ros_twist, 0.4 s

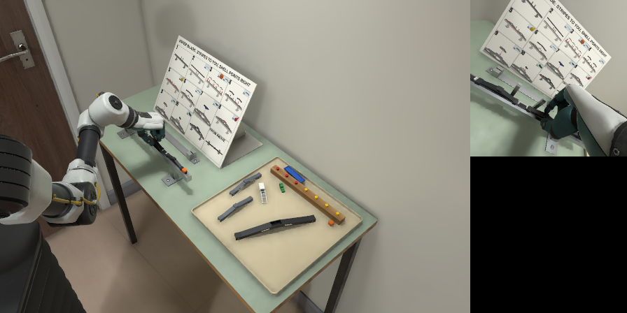R 571 -332 99, 5 -9 -99, 50 -86 10, 4, tips 15 33 124, 16 59 126, 6 45 62, -10 43 56, -22 39 53. Base. Camera -406 -481 916, 73 -8 -68, -11 -99 0

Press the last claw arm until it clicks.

twist: {linear: {x: 0.000, y: 0.001, z: 0.008}, angular: {x: 0.00, y: 0.00, z: 0.00}}
gripper: {position: 0.005}
thumb: {thumb_x: 0.000, thumb_y: -0.001, thumb_z: 0.003}
index: {index_x: -0.001, index_y: 0.002, index_z: 0.000}
middle: {middle_x: 0.000, middle_y: -0.004, middle_z: 0.019}
ring: {ring_x: 0.001, ring_y: -0.004, ring_z: 0.016}
little: {little_x: 0.001, little_y: -0.003, little_z: 0.010}
cmd_vel: {linear: {x: 0.000, y: 0.000}, angular: {z: 0.000}}
